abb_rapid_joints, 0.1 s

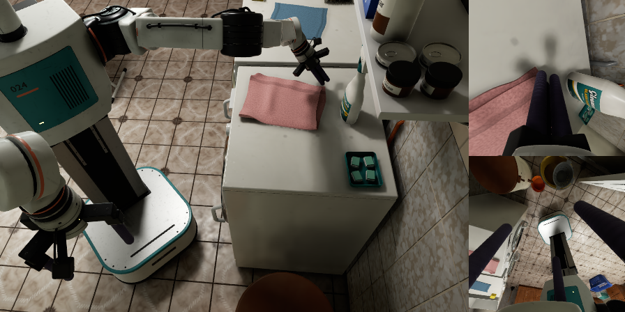R joints 146 19 43 92 117 91 -9, 591 -97 1212, 0 -1 -100, 41 -91 0, 116. L joints 102 27 -64 95 -74 72 -40, 386 834 899, 51 36 -79, 69 38 62, 8. Torso joints 784. Camera 951 -16 1789, -48 33 -81, 64 77 -5
T_ROB_R: MoveAbsJ [146.5,19.0,42.7,91.5,116.6,90.7,-8.9], vmax, fine, tool0;
T_ROB_R: g_MoveTo 116.0;
T_ROB_L: MoveAbsJ [102.0,26.8,-64.1,95.5,-74.3,71.6,-40.4], vmax, fine, tool0;
T_ROB_L: g_MoveTo 8.4;
Set_torso [783.8];

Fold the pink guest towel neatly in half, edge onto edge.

T_ROB_R: MoveAbsJ [146.5,19.1,42.7,91.6,116.6,90.7,-8.9], vmax, fine, tool0;
T_ROB_L: MoveAbsJ [103.1,28.0,-64.0,95.8,-76.9,74.5,-41.9], vmax, fine, tool0;
T_ROB_L: g_MoveTo 31.5;
